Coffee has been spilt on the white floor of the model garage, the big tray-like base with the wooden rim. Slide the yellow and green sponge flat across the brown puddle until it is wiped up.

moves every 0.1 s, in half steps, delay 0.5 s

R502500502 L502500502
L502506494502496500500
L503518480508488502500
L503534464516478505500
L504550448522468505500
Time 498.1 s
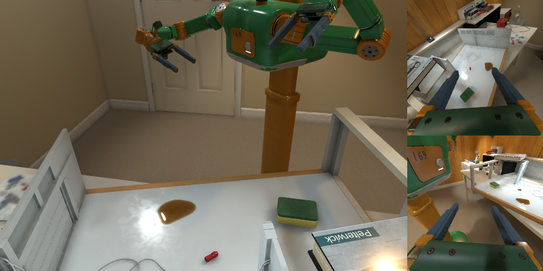C531 R481587516572532439433510426080e474574589 L545549424433552447446515583080e615558460

L505560436526460507500
L503566432528454507500
L503568432528452507500
L503568434528450507500
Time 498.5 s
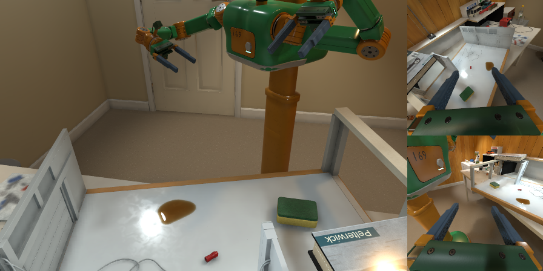C531 R482587516572532439433511426080e474574589 L545553420437554445439510579080e615558461

L502568438528446507500
L502568444528444505500
L502564450526442505500
L504562454524440503500
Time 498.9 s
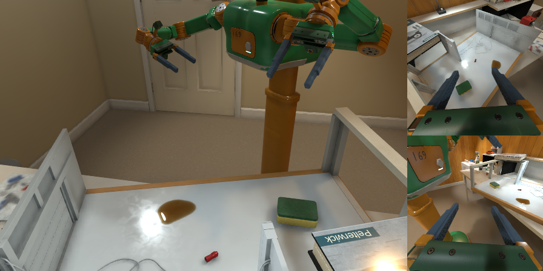C531 R482587516572532439433511426080e474574589 L545568404453565440416490554080e613555458

L506558460520438499500
L505554466518436497500
L505548474512436494500
L507546480508434492500
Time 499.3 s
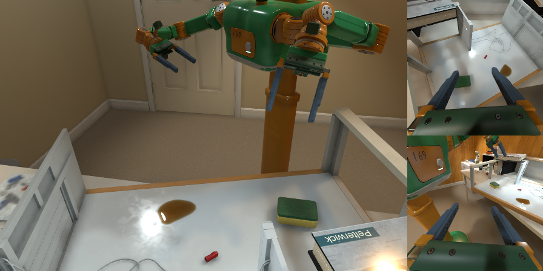C531 R482587516572532439433511426080e474574589 L545580393472575440404480520080e605553448

L511540486504434488500
L512532492501434486500e411508478
L512526502497434484500
L514518509491434482500
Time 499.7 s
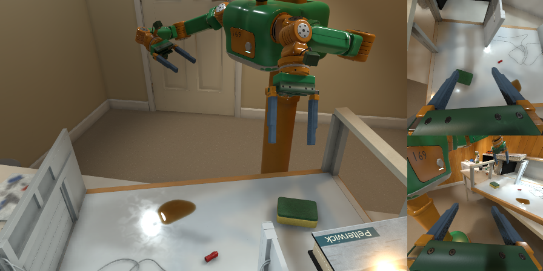C531 R482587516572532439433511426080e474574589 L545591385499584446405482474080e590555439

L517512519487440479500
L517506525485446477500
L515500525487456479500
L511496522489470484500e450496510
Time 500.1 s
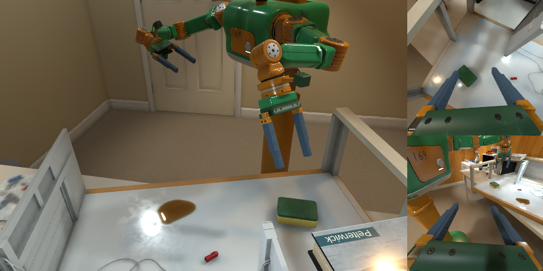C531 R482587516572532439433511426080e474574589 L547599382530584456426491433080e572557435

L507494516492482490500
hold
hold
hold
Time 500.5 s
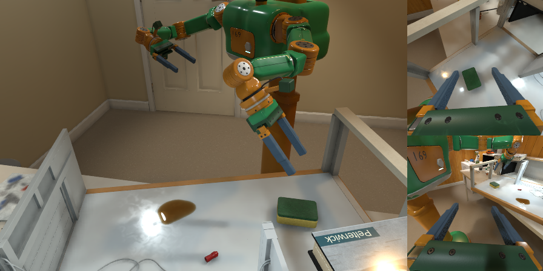C531 R481587516572532439433511426080e474574590 L550602386558574467456494410080e556559437

hold
hold
L504500506
hold
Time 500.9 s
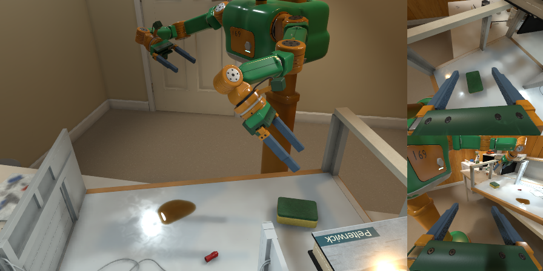C531 R482587516572532439433511426080e474574590 L551601388564571469464493407080e553558438

hold
hold
R502504502e498508496 L502504502e494504502
R502516502e498520496 L502516502e496516502
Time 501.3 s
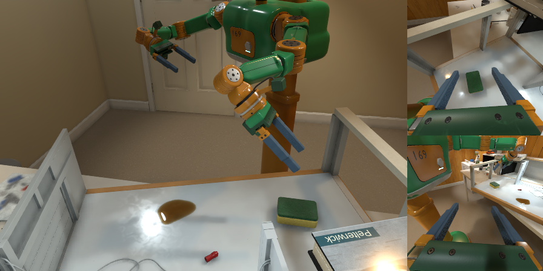C531 R481587516572532439433511426080e474574589 L551601388564571469463493407080e553558437

R502532502e498534498 L502530502e496532502
R500546502e498544498 L502544504e496544502
R500556502e500552496 L502556504e496552502
R502554502e500550496 L502554502e494550502
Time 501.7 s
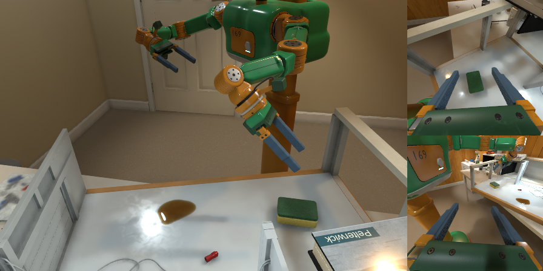C531 R482588516572532439433511426080e474574589 L551602388564571469464493407080e553558437

R502546502e500544498 L502544502e494546502
R502540502e498540498 L502538504e496542502
R502538502e498540498 L502538504e496540502
R502540502e498544498 L502542502e496542502
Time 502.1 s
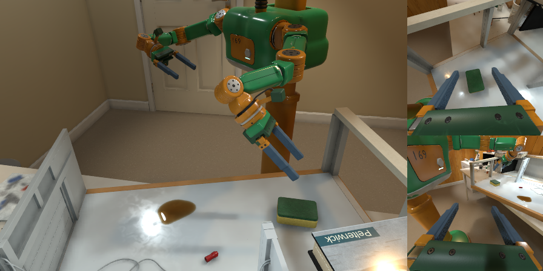C531 R481597516572532439433511426080e474582589 L551611388564571469464493407080e553567437

R502540502e498546498 L502540502e496544502
R502532502e498542498 L502532502e496540500
R502516502e498524498
L502504504
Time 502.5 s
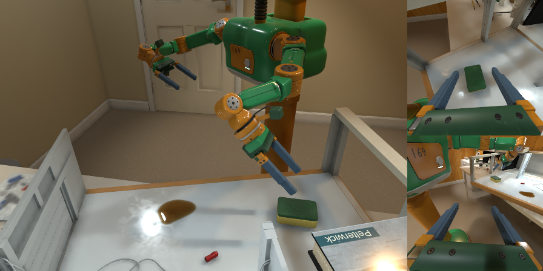C531 R481606516572532439433511426080e474591589 L551620388564571469464493407080e553576437

hold
hold
hold
L506514502
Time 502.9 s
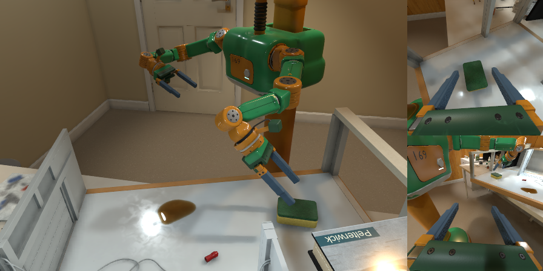C531 R481612516572532439433511426080e474599590 L551626388564571469463493407080e553583437

L510530502500498500500
L516546503
L516552501500498500500
L514550497
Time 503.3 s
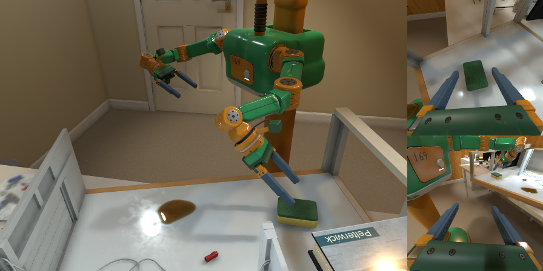C531 R482612516572532439433511426080e474599590 L551626388564571469463493407080e553583437

L510544496
L508532498
L506520500500500502467
L504510500
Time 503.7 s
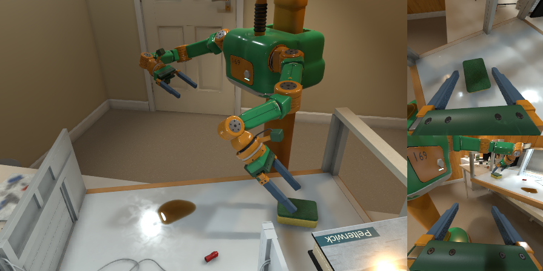C531 R482612516572532439433511426080e474599590 L553635388565570470465493407080e554587437

hold
hold
L500498502
L494486502
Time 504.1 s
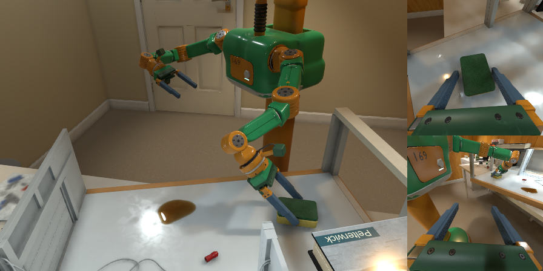C531 R482612516572532439433511426080e474599590 L555642387565570471465493407079e554590438

L486474501500504500496
L466468499500518500500
L448470496500532500500
L434476493500546498500
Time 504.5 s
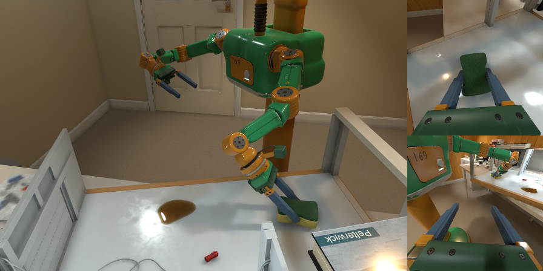C531 R482612517572532439433511426080e474599589 L555642387564571471465493407050e553590438

L426482491502554498500
L422488491502560498500
L424492493504560498500
L426496493504560496500
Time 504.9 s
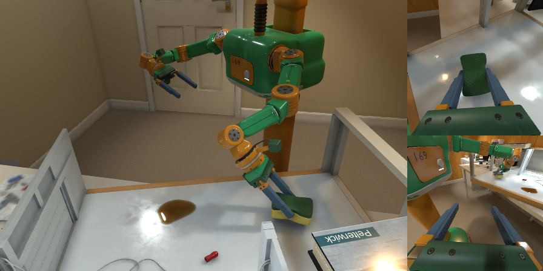C531 R482612516572532439433511426080e474599589 L548636386560571463454493411048e553588438

L426498493506560496500
L426500493504562496500
L426500493502562496500
L428504493502562496500
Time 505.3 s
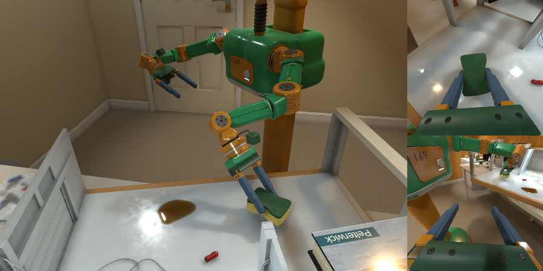C531 R482612516572532439433511426080e474599589 L532633384542570443423495437048e554586437

L428506493502562498500
L428508495502562500500
L428508497502562500500
L434510497500558502500
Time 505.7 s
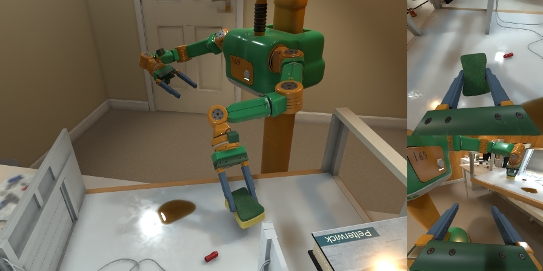C531 R482612516572532439433511426080e474599590 L517633383517570431403499475048e556586437

L444512496500552502500
L460516498500538502500
L472516501500526502500
L486510501500514502500
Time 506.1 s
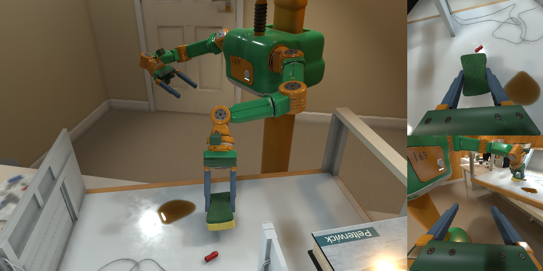C531 R482612516572532439433511426080e474599590 L502634381488571431402501518048e558586436

hold
hold
hold
L494514506
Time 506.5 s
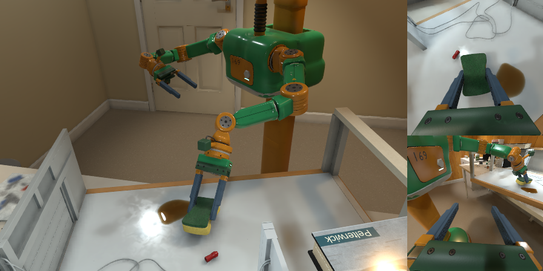C531 R482612516572532439433511426080e474599590 L493637381469571437410500545048e559587436

L484526509
L465528515
L451520520
L441512528
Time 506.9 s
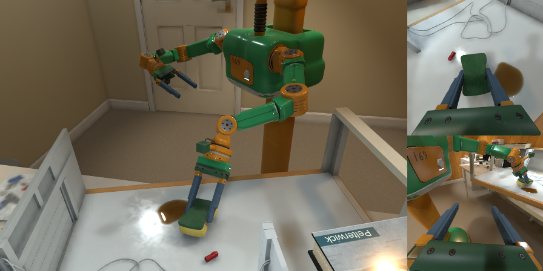C531 R482612516572532439433511426080e474599590 L492638381467570437412500547048e559587436

R498502500 L435508533
L430504537
L430504537
L435504535
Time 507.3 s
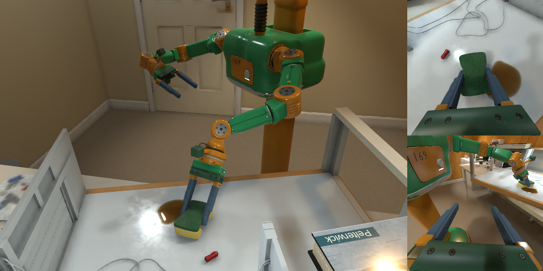C531 R482612517572532439433510426080e474599589 L486642383467570437411500546048e552590439

L439502534500502502500
L453502532
L473502533
L495504534
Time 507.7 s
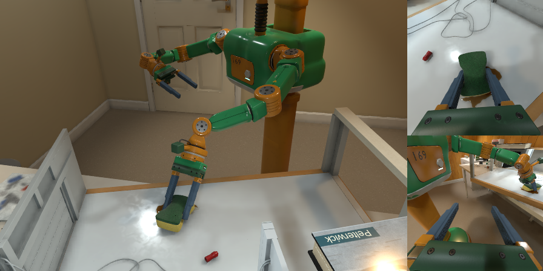C531 R482612516572532439433511426080e474599589 L473643390468571437411501546049e539591445

L515504533
L531504519
L544504502e543492464
L555506484
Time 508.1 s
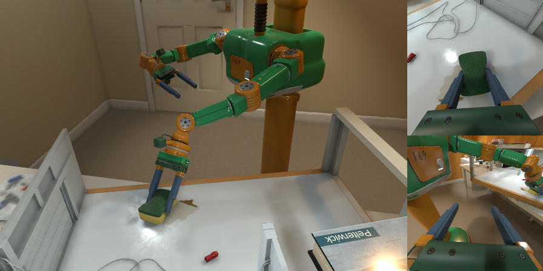C531 R481612517572532439433511426080e474599589 L464643396467570437411501547049e529592454

L565506473
L573506465
L576506463
L576506463502498498500
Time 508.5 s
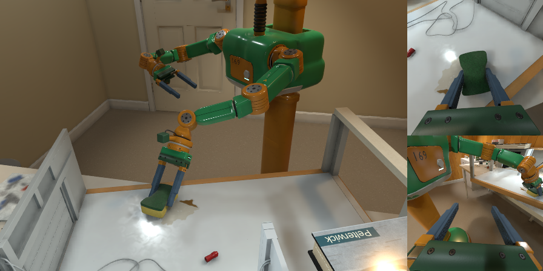C531 R481612517572532439433511426080e474599589 L467643400466570437412500547049e537591446

R502500500 L571506465
L567504465
L563504468
L553502474
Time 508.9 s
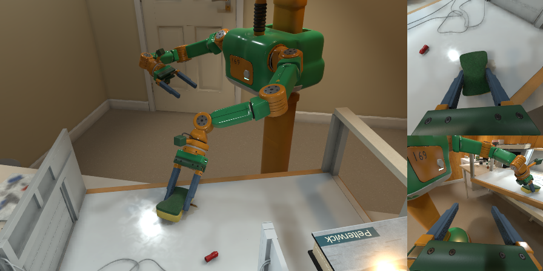C531 R481612517573531439433511426080e474599589 L480642394466570437412499547049e550590439

L539500482
L522500489
L512502494
hold
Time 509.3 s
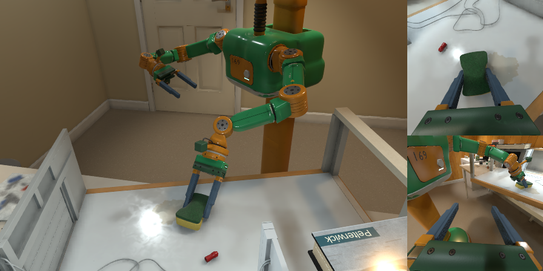C531 R481612517573531439433510426080e474599589 L493642387466570437412499547049e561588436

hold
L506502498500500498531
hold
L504502498
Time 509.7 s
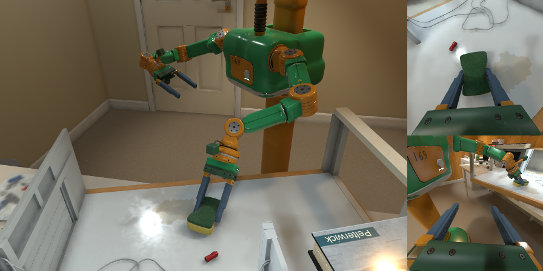C531 R481612517572532439433511426080e474599589 L497642385466570437412499547049e565588436

hold
L502496504
R502500502 L504480508
L508460512
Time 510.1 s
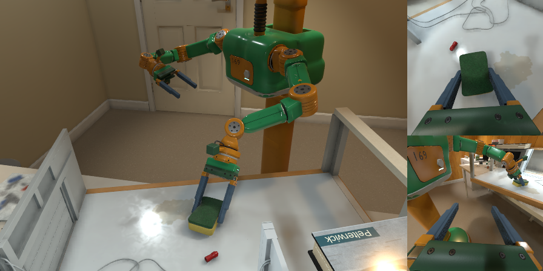C531 R481612517572532439433511426080e474599589 L497642384466570437412500547080e565588436

L511438520
L515424529500498500500
L519420537
L520426541
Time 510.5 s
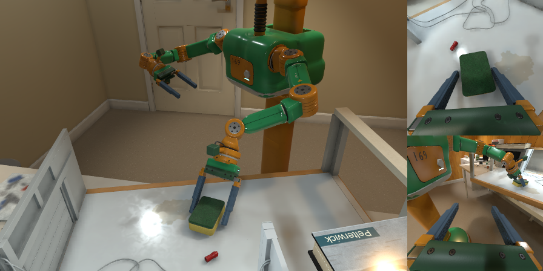C531 R481612516572532439433511426080e474599590 L498641385467570437412500547080e566587436

L518440539
L517456531
L509476516
L504492506
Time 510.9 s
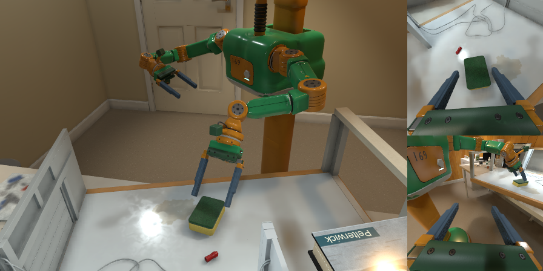C531 R482612516573532439433511426080e474599589 L501627390467570437412500547080e571583435

hold
hold
hold
hold
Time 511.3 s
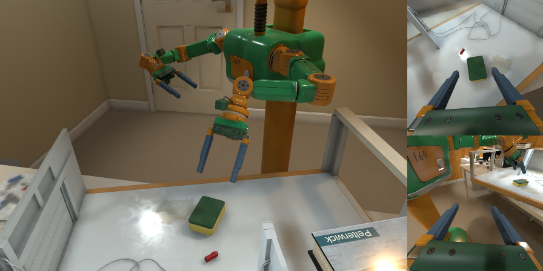C531 R482612517573532439433511426080e474599589 L504617396467570437412500547080e574580435

hold
hold
hold
hold
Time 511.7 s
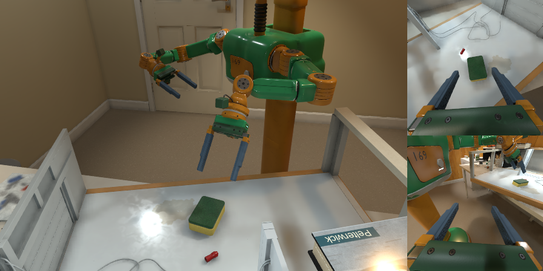C531 R482612516572532439433511426080e474599589 L504617396467570437412500547080e574580435

hold
hold
hold
hold
